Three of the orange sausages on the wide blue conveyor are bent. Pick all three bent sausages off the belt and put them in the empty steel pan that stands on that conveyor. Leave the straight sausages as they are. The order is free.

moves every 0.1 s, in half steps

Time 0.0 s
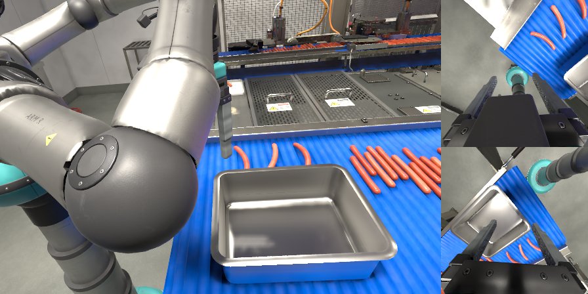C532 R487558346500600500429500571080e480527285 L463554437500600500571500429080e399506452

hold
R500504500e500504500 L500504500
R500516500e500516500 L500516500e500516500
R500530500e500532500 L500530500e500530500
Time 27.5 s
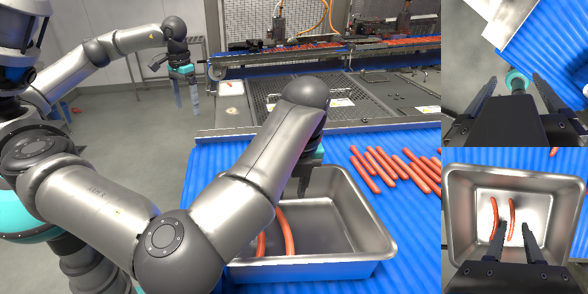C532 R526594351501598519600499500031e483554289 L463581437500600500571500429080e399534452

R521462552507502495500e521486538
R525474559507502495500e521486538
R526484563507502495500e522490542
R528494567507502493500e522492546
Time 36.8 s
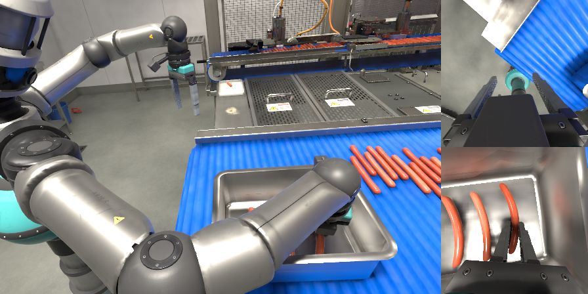C532 R542619345511593535597497476016e480557285 L463581437500600500571500429080e399534452

R500510502
hold
R500502500
hold
hold
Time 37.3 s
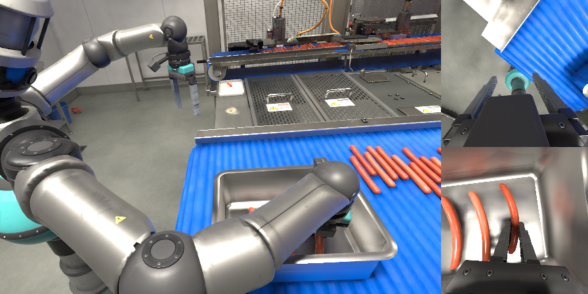C532 R542620345511593535597497476016e480557285 L463581437500600500571500429080e399534452

R500500500500502500523
hold
hold
hold
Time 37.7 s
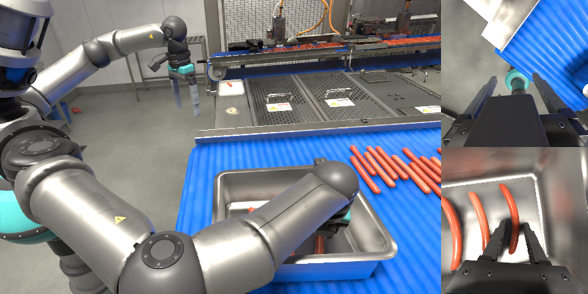C532 R542620345512593535597497475039e480557285 L463581437500600500571500429080e399534452

hold
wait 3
R500494500
R500486500
R502474500
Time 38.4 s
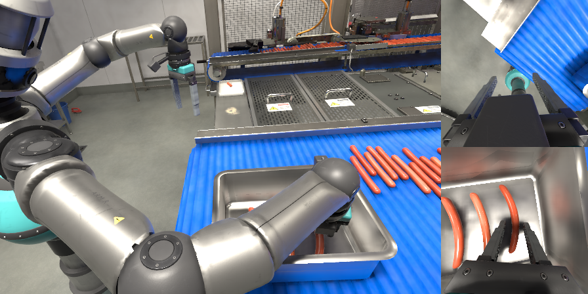C532 R542618345512593535597497475039e480557285 L463581437500600500571500429080e399534452

R502464500
R502450500
R502438498
R500430498
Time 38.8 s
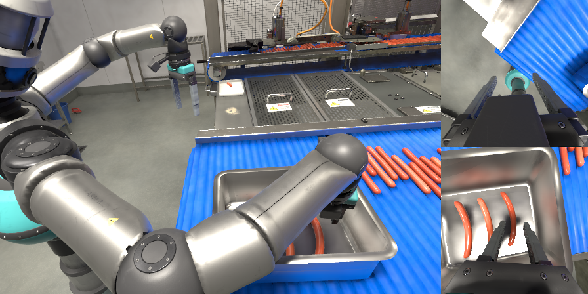C532 R542606344512593535597497475039e480556285 L463581437500600500571500429080e399534452

R494430499
R490430499494500503500
R486430497489500505500
R480432496489500505500
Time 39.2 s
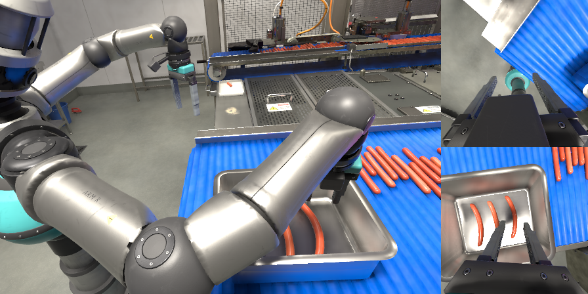C532 R540591344510595530597498475039e481554287 L463581437500600500571500429080e399534452

R472436495489500505500
R468440497489498505500
R468446497489500505500e507482515
R472454497489500505500
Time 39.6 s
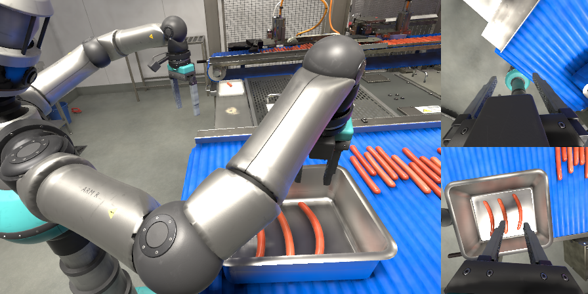C532 R533578343507597523597499476039e483551290 L463581437500600500571500429080e399534452

R478466498494500503500
R486478499496500504500
R492486499
R496494500498500502500
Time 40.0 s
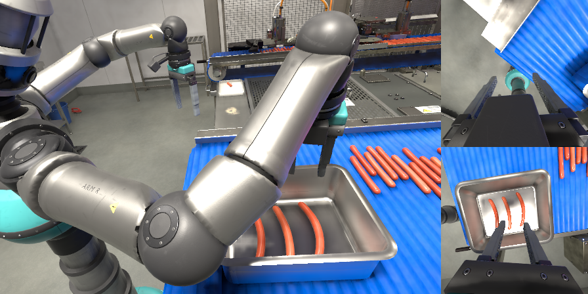C532 R530573343505598520597500476039e484550292 L463581437500600500571500429080e399534452

hold
hold
hold
hold
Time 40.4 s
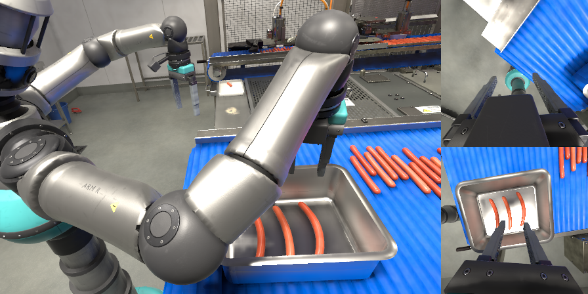C532 R530573343504598520597501476039e484549292 L463581437500600500571500429080e399534452

hold
hold
hold
hold
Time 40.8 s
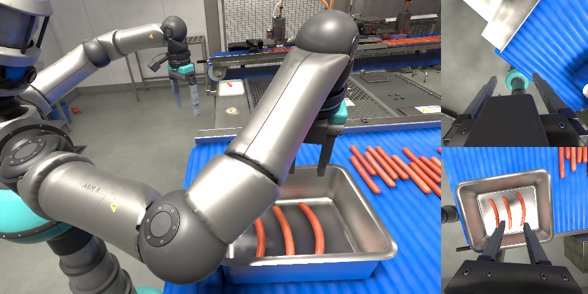C532 R530573343504598520597501476039e484549292 L463581437500600500571500429080e399534452

done
